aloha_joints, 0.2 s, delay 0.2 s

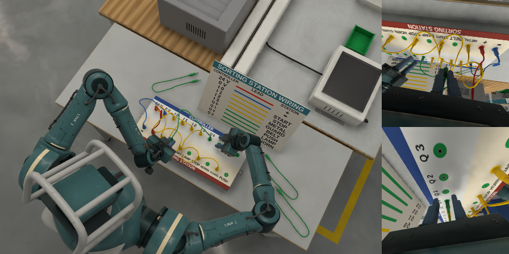R joints 73 48 -99 81 115 -55 -77, 488 -197 79, -4 52 -85, -100 -8 0, 30. L joints 107 -2 -124 124 50 -73 130, 367 -28 178, 61 -9 -79, 17 99 1, 10. Torso joints 472. Base. Camera 110 -253 1511, 25 13 -96, 49 -87 1
[1.874, -0.038, -2.168, 2.162, 0.866, -1.268, 2.270, 0.09, 1.266, 0.840, -1.724, 1.406, 2.004, -0.954, -1.335, 0.27, 0.472, 0.000, 0.000, 0.000]

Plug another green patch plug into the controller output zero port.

[1.776, -0.089, -2.243, 2.093, 0.781, -1.334, 2.388, 0.00, 1.353, 0.927, -1.771, 1.485, 1.885, -1.006, -1.227, 0.27, 0.474, 0.000, 0.000, 0.000]
